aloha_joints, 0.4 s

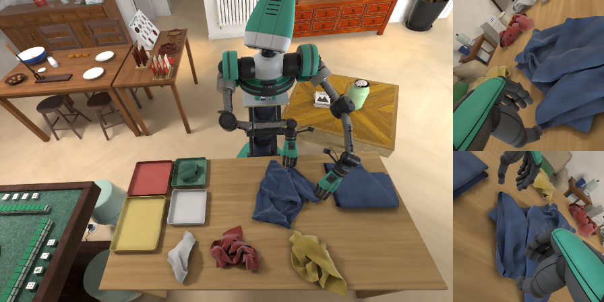R joints 62 7 -85 97 21 -93 88, 429 107 79, 0 0 -100, 100 -6 0, 36, tips 15 21 125, 21 72 125, 4 72 126, -12 73 121, -28 75 109. L joints 55 36 -45 64 79 -63 -44, 613 219 80, 0 -1 -100, -59 80 -1, 40, tips 15 -20 124, 21 -74 125, 4 -75 125, -13 -75 122, -28 -77 109. Torso joints 285. Base. Camera 1131 -152 1108, -61 -8 -79, -1 100 -9
[0.961, 0.621, -0.781, 1.114, 1.377, -1.102, -0.774, 0.41, 0.015, -0.020, 0.124, 0.021, -0.074, 0.125, 0.004, -0.075, 0.125, -0.013, -0.075, 0.122, -0.028, -0.077, 0.109, 1.085, 0.129, -1.492, 1.690, 0.365, -1.623, 1.542, 0.38, 0.015, 0.021, 0.125, 0.021, 0.072, 0.125, 0.004, 0.072, 0.126, -0.012, 0.073, 0.121, -0.028, 0.075, 0.109, 0.285, 0.000, 0.000, 0.000]

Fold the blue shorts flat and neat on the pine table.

[0.954, 0.579, -0.786, 1.034, 1.381, -1.081, -0.853, 0.41, 0.015, -0.020, 0.124, 0.021, -0.073, 0.125, 0.004, -0.075, 0.125, -0.013, -0.075, 0.122, -0.028, -0.077, 0.109, 1.050, 0.083, -1.518, 1.613, 0.322, -1.599, 1.576, 0.38, 0.015, 0.021, 0.125, 0.021, 0.072, 0.125, 0.004, 0.073, 0.125, -0.012, 0.073, 0.121, -0.028, 0.075, 0.109, 0.285, 0.000, 0.000, 0.000]
